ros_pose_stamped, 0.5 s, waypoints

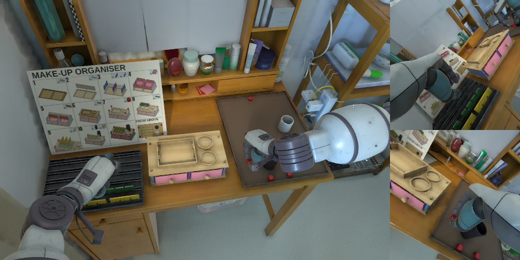R 581 59 823, 3 1 -100, 99 -15 3, 3, tips 21 41 153, 24 74 155, 9 55 79. L 647 506 892, 40 -13 -91, -66 65 -38, 20, tips 21 -38 153, 29 -78 155, 5 -78 154. Base. Camera 223 442 1605, 55 -26 -79, -39 -92 4
right_pose: {position: {x: 0.5813, y: 0.0588, z: 0.8228}, orientation: {x: 0.757, y: 0.653, z: 0.013, w: 0.006}}
right_gripper: {position: 0.0034}
right_thumb: {thumb_x: 0.0213, thumb_y: 0.0409, thumb_z: 0.1530}
right_index: {index_x: 0.0238, index_y: 0.0741, index_z: 0.1548}
right_middle: {middle_x: 0.0086, middle_y: 0.0554, middle_z: 0.0794}
left_pose: {position: {x: 0.6470, y: 0.5060, z: 0.8920}, orientation: {x: -0.396, y: 0.893, z: -0.141, w: 0.159}}
left_gripper: {position: 0.0201}
left_thumb: {thumb_x: 0.0211, thumb_y: -0.0376, thumb_z: 0.1531}
left_index: {index_x: 0.0293, index_y: -0.0779, index_z: 0.1548}
left_middle: {middle_x: 0.0054, middle_y: -0.0782, middle_z: 0.1542}
base: {forward: 0.0000, left: 0.0000, turn_left: 0.000}

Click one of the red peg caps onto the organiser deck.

right_pose: {position: {x: 0.5956, y: 0.1318, z: 0.8727}, orientation: {x: 0.757, y: 0.653, z: 0.011, w: 0.006}}
right_gripper: {position: 0.0000}
right_thumb: {thumb_x: 0.0223, thumb_y: 0.0491, thumb_z: 0.1505}
right_index: {index_x: 0.0247, index_y: 0.0659, index_z: 0.1524}
right_middle: {middle_x: 0.0086, middle_y: 0.0554, middle_z: 0.0793}
left_pose: {position: {x: 0.6471, y: 0.5064, z: 0.8914}, orientation: {x: -0.396, y: 0.893, z: -0.142, w: 0.159}}
left_gripper: {position: 0.0203}
left_thumb: {thumb_x: 0.0211, thumb_y: -0.0370, thumb_z: 0.1531}
left_index: {index_x: 0.0293, index_y: -0.0788, index_z: 0.1548}
base: {forward: 0.0000, left: 0.0001, turn_left: 0.000}
